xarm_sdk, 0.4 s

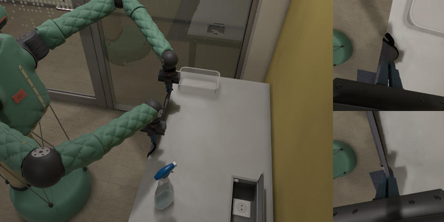R 777 -22 124, 0 0 -100, 100 0 0, 3. L 775 326 126, 0 1 -100, 100 0 0, 4. Camera 1016 -820 1220, -15 66 -73, 98 22 0
right.set_servo_cartesian([777.1, -21.8, 124.5, 180.0, 0.0, 89.9])
right.set_gripper_position(20)
left.set_servo_cartesian([775.1, 325.5, 126.4, -179.9, -0.4, 89.9])
left.set_gripper_position(34)

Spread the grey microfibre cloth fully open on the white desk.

right.set_servo_cartesian([860.3, -22.0, 80.4, 172.6, 0.1, 89.9])
right.set_gripper_position(0)
left.set_servo_cartesian([860.8, 326.1, 81.6, -187.0, -0.4, 90.0])
left.set_gripper_position(44)
